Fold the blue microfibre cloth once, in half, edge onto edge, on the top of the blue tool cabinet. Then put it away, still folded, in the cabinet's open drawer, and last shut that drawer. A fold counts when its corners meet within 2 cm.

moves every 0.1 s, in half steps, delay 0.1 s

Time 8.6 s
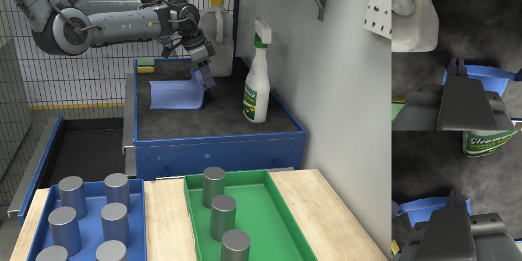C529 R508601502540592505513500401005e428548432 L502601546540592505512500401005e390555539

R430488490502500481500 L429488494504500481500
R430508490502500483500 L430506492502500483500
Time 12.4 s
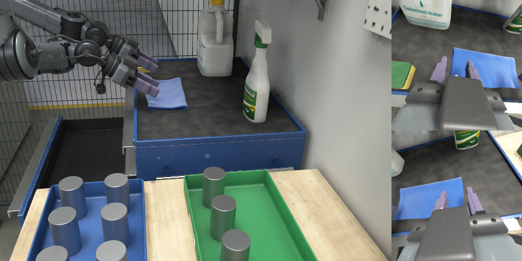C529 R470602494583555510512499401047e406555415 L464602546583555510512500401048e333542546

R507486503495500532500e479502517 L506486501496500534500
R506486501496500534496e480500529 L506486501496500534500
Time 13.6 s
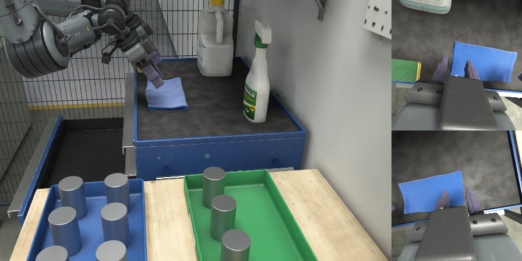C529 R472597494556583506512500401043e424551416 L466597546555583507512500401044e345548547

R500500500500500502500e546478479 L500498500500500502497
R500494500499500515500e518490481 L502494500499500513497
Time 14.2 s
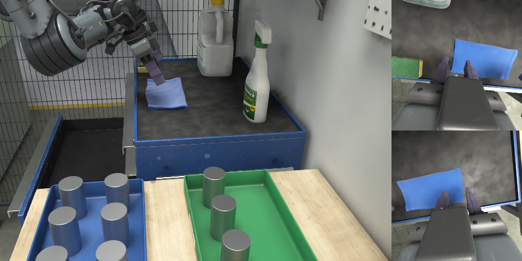C529 R473595494541591505512500401040e430549413 L467595546542591505512500401041e354552539

R502492501499500515500 L502492501498500517500
R500496500
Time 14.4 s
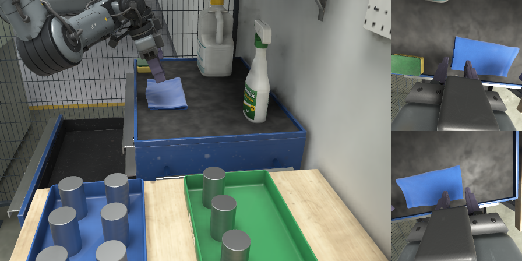C529 R473594494533594504512500401040e429549415 L467594546533594504512500401041e360554534

hold
R500500500500500500500
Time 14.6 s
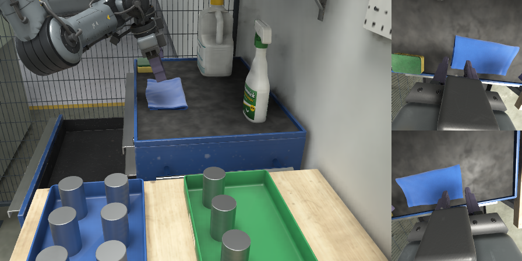C529 R473594494530595503512500401040e428550416 L467593546529596503512500401041e362554532

hold
L502500500
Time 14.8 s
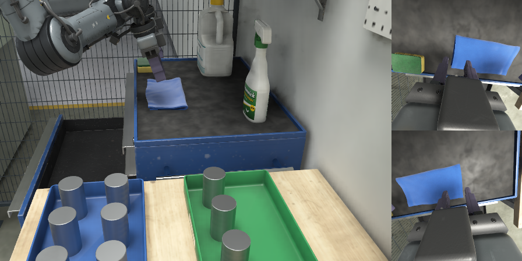C529 R473593494530595503512500401040e428550416 L467594546529596503512500401041e362554533

R507506503 L506506501
R516516507 L516516498
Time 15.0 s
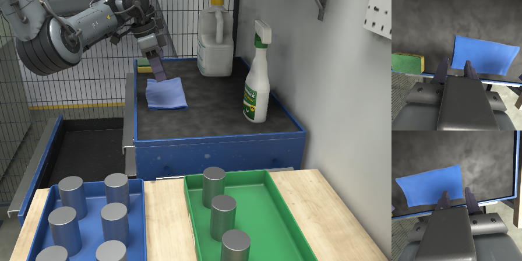C529 R473594494530595503512500401040e428550416 L467594546529596503512500401041e362554533

R531532509 L530532497
R544544510 L542544494
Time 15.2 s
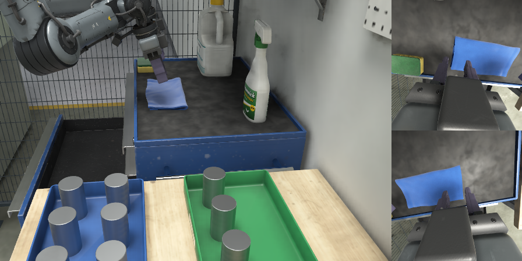C529 R475595495530595503512500401040e426550418 L469595546529596503512500401041e364554534

R550552511500500500500 L548550493
R552554510500500500500 L550552494
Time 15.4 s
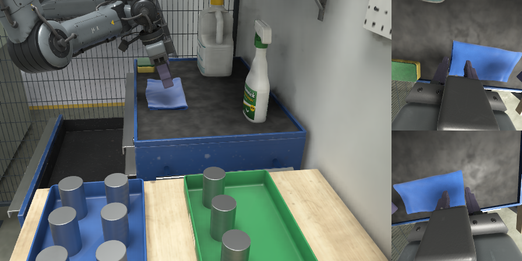C529 R480600496530595503512500401040e420552423 L473600545529596503512500401041e367555537

R543548508500500500500 L542548496
R532542507 L532542495500500500500
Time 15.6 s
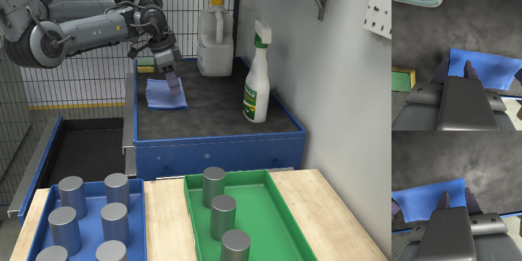C529 R485606497529596503512500401040e415552430 L479606544529596504512500401041e372555540

R519534504 L518534498
R511526502 L510526500
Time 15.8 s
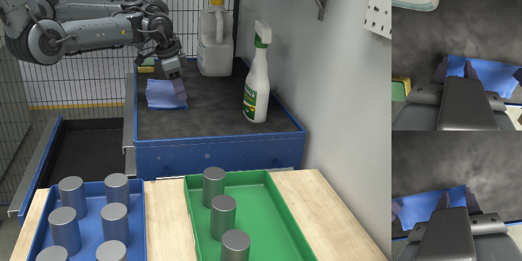C529 R489611498529596503512500401040e414551434 L482611544529596504512500401041e376555541

R504518501 L504518501
R502512500 L502512500
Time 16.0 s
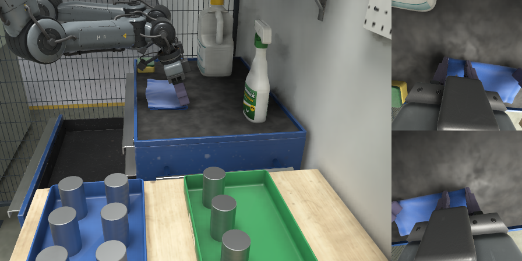C529 R490614498529596503512500401040e413551436 L484614544529596504512500401041e377555542

R502506500e501500496
Re503500493
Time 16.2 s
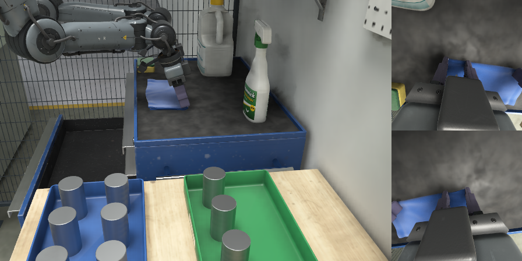C529 R490615498529596503512500401039e413551436 L484615544529596504512500401040e378555542

hold
hold
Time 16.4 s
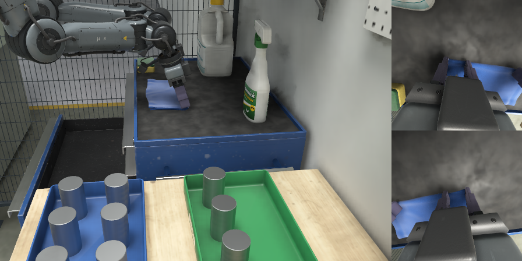C529 R491616498529596503512500401039e413551436 L484615544529596504512500401040e378555542

L500502500
R500504500 L500504500
R500504500500500500490 L500506500500500500490
